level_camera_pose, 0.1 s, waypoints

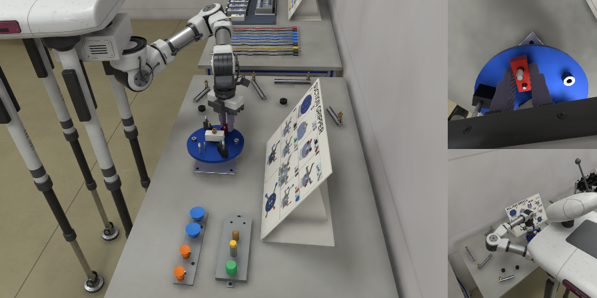R -28 714 990, 0 100 0, 79 0 -61, 20. Base. Camera 820, -3 63 77, 100 5 0
R493679497500600500579500439020 B500500500

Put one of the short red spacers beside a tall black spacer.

R493680498500600500579500439000
